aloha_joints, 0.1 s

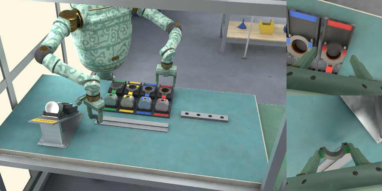R joints 76 58 -93 88 105 -85 -42, 476 -376 74, 1 0 -100, -99 -15 -1, 71. L joints 69 24 -78 84 101 -107 -138, 497 110 92, 1 -1 -100, 77 64 0, 88. Torso joints 398. Base. Camera 1663 -1069 1152, -62 54 -57, 65 76 1
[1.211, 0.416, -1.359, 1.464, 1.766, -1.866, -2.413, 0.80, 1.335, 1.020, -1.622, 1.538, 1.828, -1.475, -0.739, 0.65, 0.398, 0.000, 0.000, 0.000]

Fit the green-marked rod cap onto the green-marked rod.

[1.211, 0.417, -1.360, 1.465, 1.765, -1.866, -2.413, 0.80, 1.373, 1.051, -1.633, 1.743, 1.835, -1.546, -0.612, 0.50, 0.398, 0.000, 0.000, 0.000]
